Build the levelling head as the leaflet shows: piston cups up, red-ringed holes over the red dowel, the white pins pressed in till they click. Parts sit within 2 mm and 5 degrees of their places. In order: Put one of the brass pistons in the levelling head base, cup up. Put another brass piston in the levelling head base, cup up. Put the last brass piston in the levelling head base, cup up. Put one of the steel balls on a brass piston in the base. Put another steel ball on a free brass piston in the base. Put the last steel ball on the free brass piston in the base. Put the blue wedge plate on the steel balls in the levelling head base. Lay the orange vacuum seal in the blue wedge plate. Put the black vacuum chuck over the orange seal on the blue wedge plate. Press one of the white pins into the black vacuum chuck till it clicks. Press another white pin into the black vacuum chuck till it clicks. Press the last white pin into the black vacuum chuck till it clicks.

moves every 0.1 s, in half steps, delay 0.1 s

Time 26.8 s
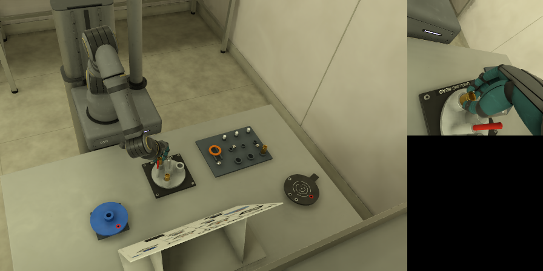C548 R497754445504600501555497583012t513527605i521553605m506551606e451659473

Rt500498500i500502500m500502500
Rt500498500i500503500m500503500
Rt500495500i500506500m500507500
Rt500495500i500504500
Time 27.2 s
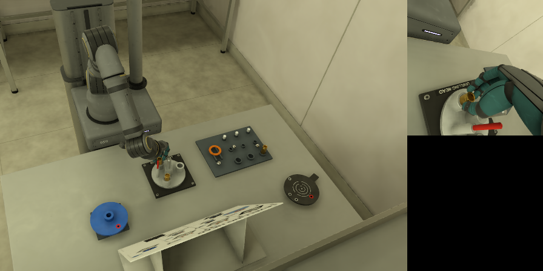C548 R497754445504600501555497583016t512525605i520555605m506553606e451659473

Ri500502500
hold
R499496498
R500486500
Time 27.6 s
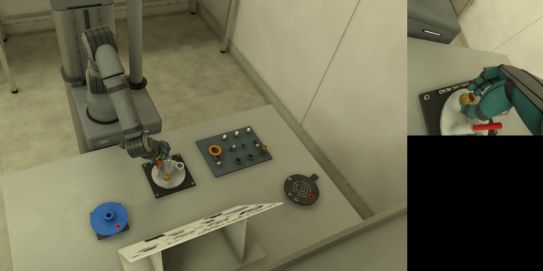C548 R497754445504600501555497583026t512521605i521559605m506559606e451659473

R503468500
R510444503502502499500
R522424505502504499500
R551426513500508500500
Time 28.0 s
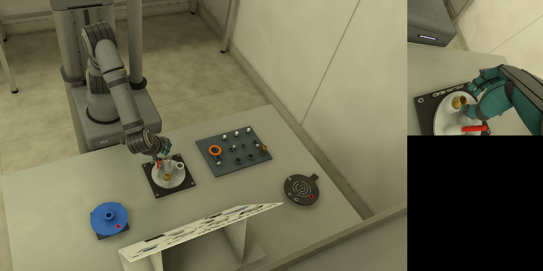C548 R498747446504600501556497583026t512520605i521559605m506559606e450658475

R580440521501512502500
R607464526501516502500
R619482528501518502500
R624500532500518500500
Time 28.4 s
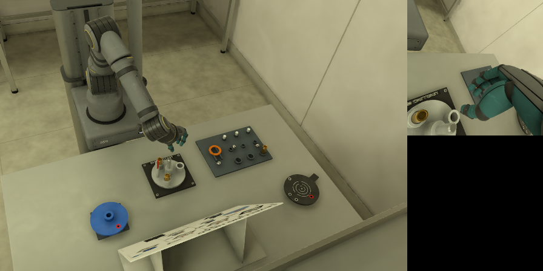C548 R513738449503600501562497578026t512520605i521559605m506559606e452656480

R624512535500520500500
R623518533500522500500
R620520530500524500500
R620518530500524500500e561528487
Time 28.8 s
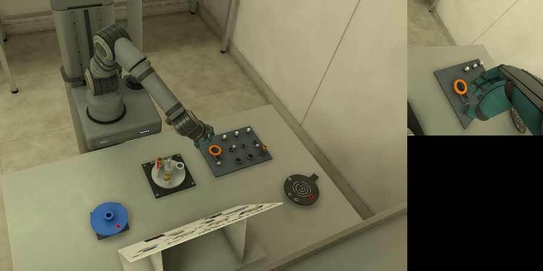C548 R538740456502600501572498569026t512520605i521559605m506559606e461660475

R620518533500522500500
R624520535500522500500
R626522533500522500500
R623522533500522500500
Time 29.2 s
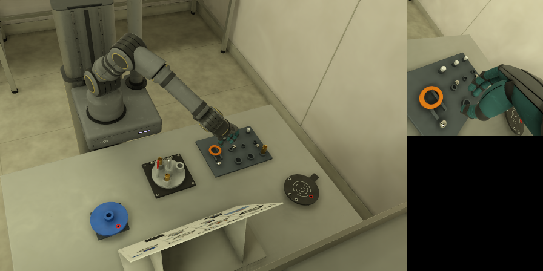C548 R560743463500600501581499558026t512520605i521559605m506559606e474667473

R620522533498520501500
R616522531497518500500
R612522529499516498500
R600520523499514498500
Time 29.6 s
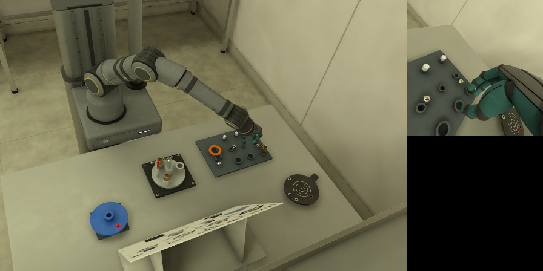C548 R581747469499600501587500549026t512520605i521559605m506559606e489679476

R585518517499510498500
R560520511
R539520507
R518514504499502498500
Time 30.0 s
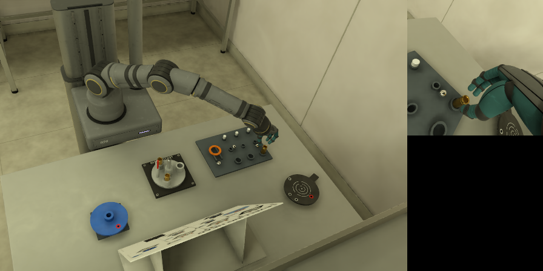C548 R594750472499600501589500545026t512520605i521559605m506559606e498691479

hold
hold
hold
R501510494t500498500i499502500m500501500
R501518492m500502500
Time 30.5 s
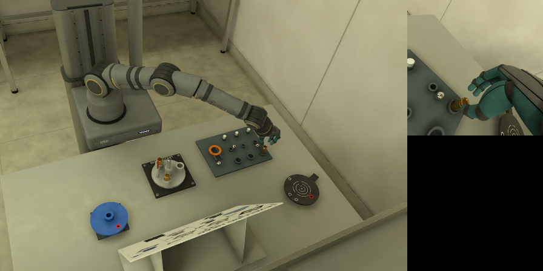C548 R595751472500600500590500545026t512520605i520559605m506559606e499693479

R501524492
R501520494
R500516497
R500512500
